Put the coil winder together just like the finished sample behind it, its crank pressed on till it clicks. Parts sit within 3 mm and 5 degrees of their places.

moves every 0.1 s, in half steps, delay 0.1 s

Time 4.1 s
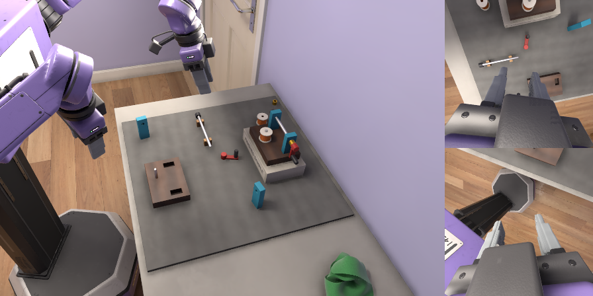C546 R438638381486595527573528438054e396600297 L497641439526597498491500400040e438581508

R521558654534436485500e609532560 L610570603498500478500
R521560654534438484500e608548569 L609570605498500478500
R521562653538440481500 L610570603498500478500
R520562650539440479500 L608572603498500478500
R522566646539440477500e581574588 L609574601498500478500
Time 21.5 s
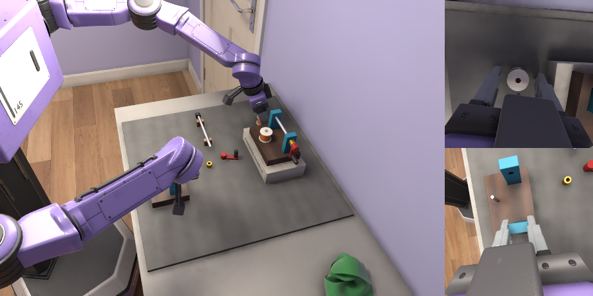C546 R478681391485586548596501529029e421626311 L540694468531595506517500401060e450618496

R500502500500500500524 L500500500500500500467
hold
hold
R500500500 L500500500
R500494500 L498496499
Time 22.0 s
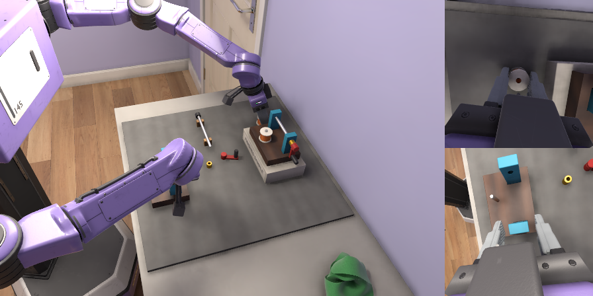C546 R478682391485586548596501529053e421627312 L540694468531595506517500401034e450618496

R498466499 L493476495
R498430495e497474492 L482452486e495468524
R497392481e491458486 L456430465500498500500e490448537
R494376465e484454481 L427422441500496500500
R492400439 L402424421
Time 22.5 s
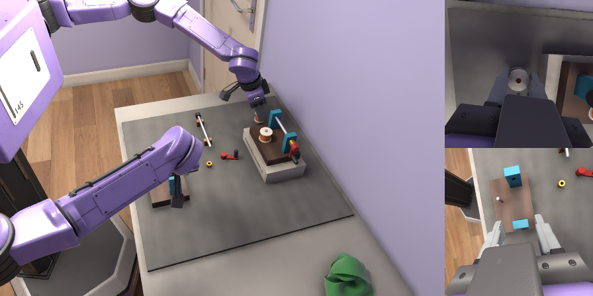C546 R477667389485586548596500529053e419621309 L534685463532595506518500402034e449610501

R491440415 L391430412500494500500
R492472406 L384440407
R493480415 L383448404501494503500
R496486445 L380452401
R498492473 L380456401499496502500
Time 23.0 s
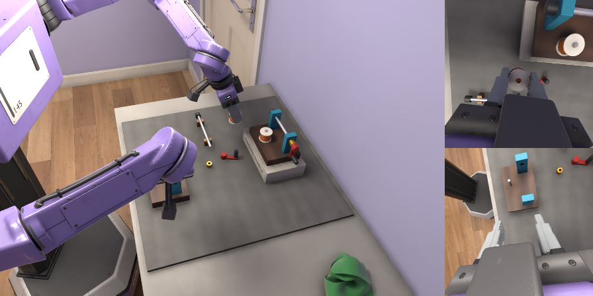C546 R476658373485586548596500529053e412617304 L513673445532594507521500402034e447598504

L378460400499496502500
L376466400499494502500
L374472399
L374478399500494500500
L374488399
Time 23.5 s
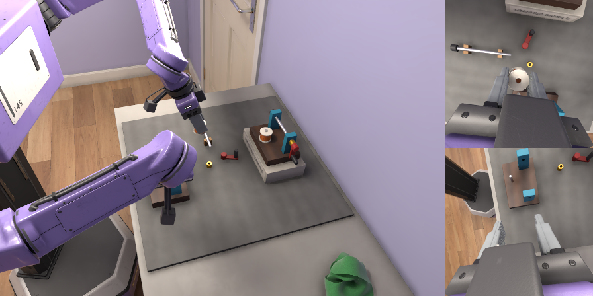C546 R476658371485586548596501529053e411616303 L488665425531595508524500403035e445589496

L376502400500494500500
L386526408499496502500e501512415
L402548421499496502500
L433564446
L461564467
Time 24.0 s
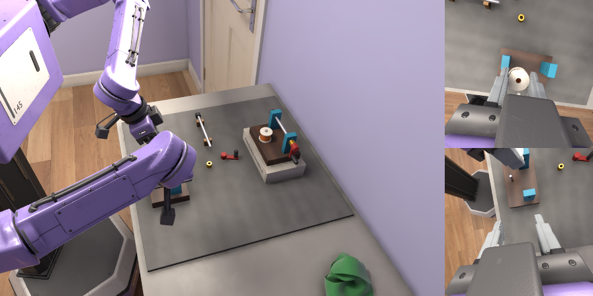C546 R476658371485586548596501529053e411617303 L464669405531595510528501404034e445588479

L485548488
L494530498
L500512500
hold
hold
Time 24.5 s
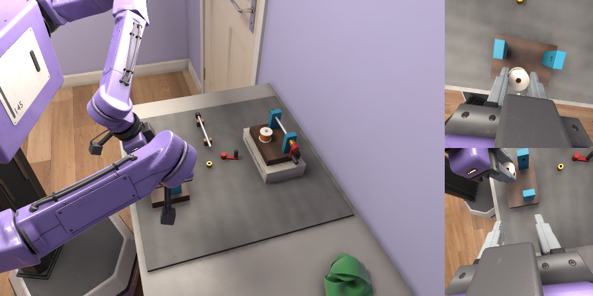C546 R476658371485586548596501529053e411617303 L461678402530595509528500404034e446593474

L500500500
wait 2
R505486510498504499487 L499502502500498500500
R510476523496510500500 L499504502
R526484553492518499500 L499506502498498499500
R540506583489526500500e552494542 L499506502
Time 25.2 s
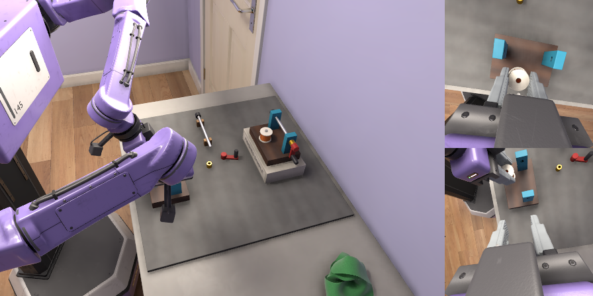C546 R477656372486587548596501527040e412616303 L461678402530595510529500404034e446594474

R552532607487530499500e567502559 L501506503
R557550617487534499500e572508569 L501508503
R558564620489534500500e572514578 L500510500
R557572617490534498500 L498512499
R556578615491532496500 L498518499
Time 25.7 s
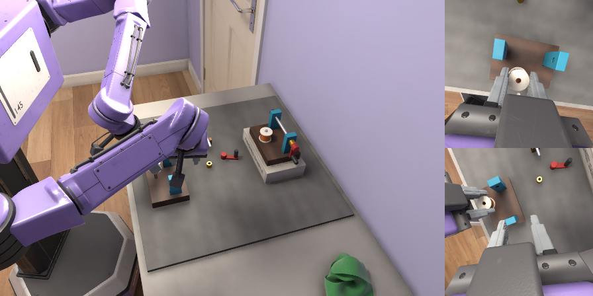C546 R488663395495591541600503504040e428616319 L461680402531595509529500404034e447595474

R554584609491532496500 L500526500
R550592602493530497500e549532594 L500532500
R545594589493528497500 L500534500
R533586564495522496500 L500528500
R520570542497516497500 L498522499
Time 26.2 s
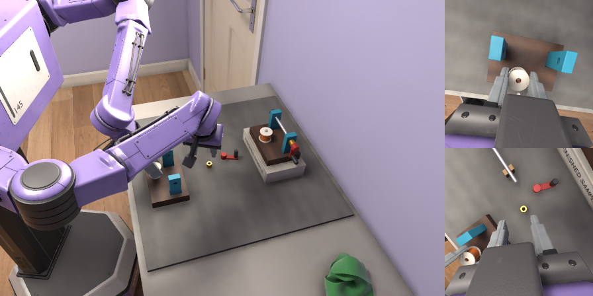C546 R498682416504593535599502483040e438622338 L461686402531595509529500404034e448598472

R510546519
R503522508 L498506499
hold
hold
hold
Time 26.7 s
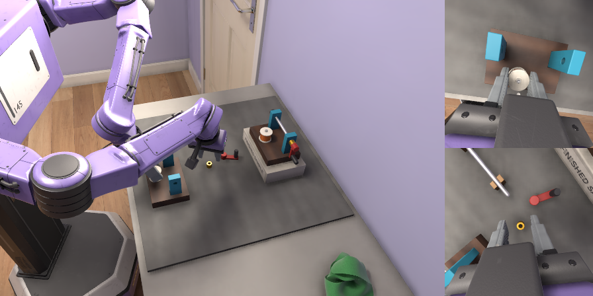C546 R500689420507594534598501478040e439624341 L461688402531595509529500404034e448599472

L500500500499500502514
L500500500499500502510
hold
hold
R500502500 L499496502
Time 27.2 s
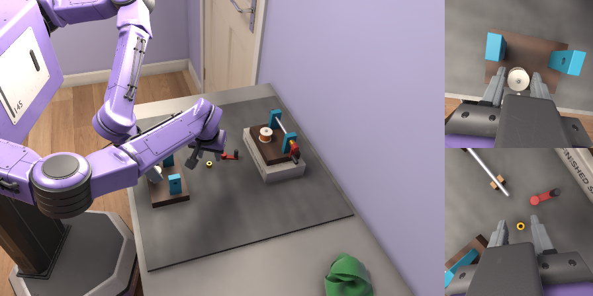C546 R500689420507594534598501478040e439624341 L461688402530595509529500404044e448599472

R499514497 L499474502
R499528497 L495452507500498500500
R499534497499500497500e499522502 L479440531495484502500
R501530498 L460444564489468506500
R500522500 L446456603482452512500
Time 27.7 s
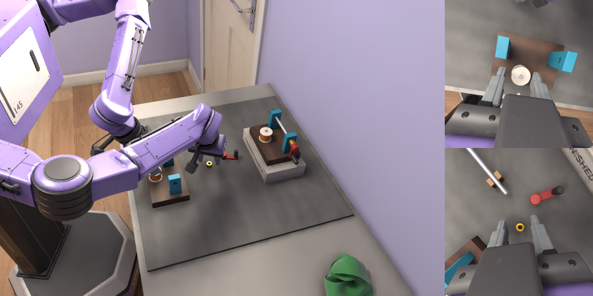C546 R500693420508594534598500478040e438626342 L459681405529595508533498406044e447595475

R499516502500500500500 L442468632479442515500
R499512502 L447482651478432517500
L458492660479428520500e462524683
R500504500 L480498660480422522500e443538688
L506504659482418525500
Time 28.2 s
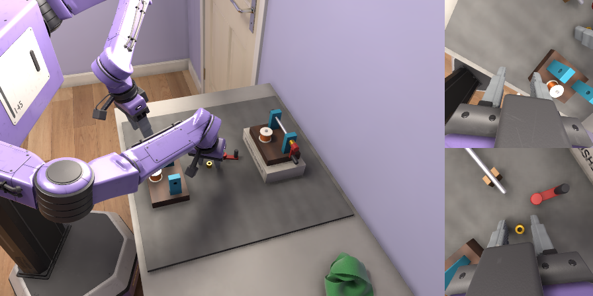C546 R500697420508594534598500478040e438628342 L449675435514599502575491434044e442596514

L539512651485412526500
L570518639489412528500
L597524618493414528500
L619530596496418526500
L633538572499424525500
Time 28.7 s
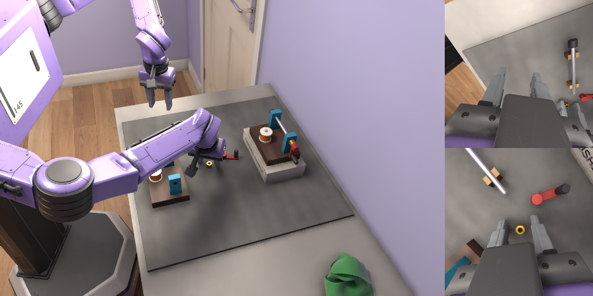C546 R500697420508594534598500478040e438628342 L461677459497600496599502484044e429603535

L636542554501430524500
L613548534502446518500
L581546519502462512500
L544534509502480505500
L518518503
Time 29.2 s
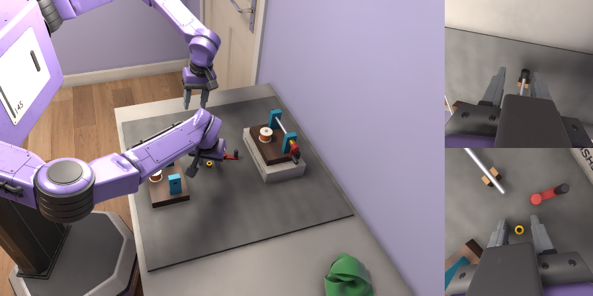C546 R500697420508594534598500478040e438628342 L486686468484598492595517526044e436608529

hold
hold
hold
R500500500500500500468
hold
